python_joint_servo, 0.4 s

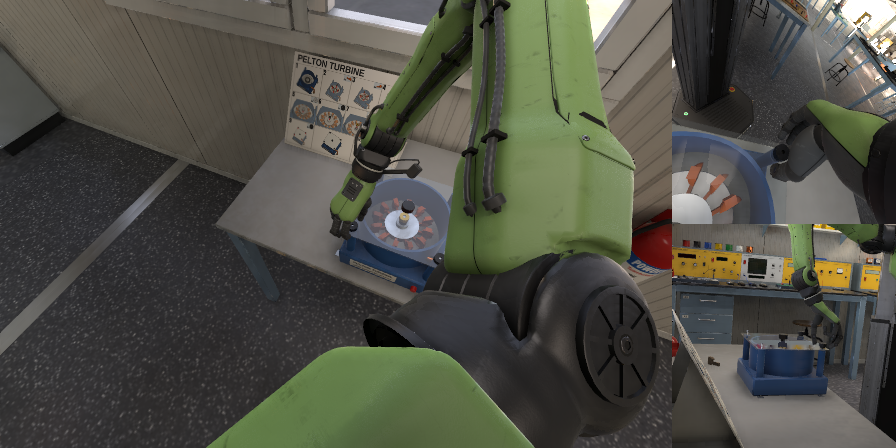R joints -60 134 107 28 42, 371 -295 176, 4 -10 -99, -17 98 -10, 40, tips 15 19 124, 24 74 125, 6 75 125, -10 40 66. Torso joints 747. Base. Head -37 57. Camera 106 -42 748, 43 -33 -84, -61 -80 0
arm.servo_j([-1.044, 2.333, 1.868, 0.491, 0.731])
arm.gripper.move(0.040)
arm.move_thumb(0.015, 0.019, 0.124)
arm.move_index(0.024, 0.074, 0.125)
arm.move_middle(0.006, 0.075, 0.125)
arm.move_ring(-0.010, 0.040, 0.066)
torso.move(0.747)
base.move(0.000, 0.000, 0.000)
head.move(-0.651, 1.001)

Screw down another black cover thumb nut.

arm.servo_j([-1.043, 2.331, 1.869, 0.491, 0.729])
arm.gripper.move(0.031)
arm.move_thumb(0.015, 0.024, 0.124)
arm.move_index(0.024, 0.070, 0.125)
arm.move_middle(0.007, 0.070, 0.125)
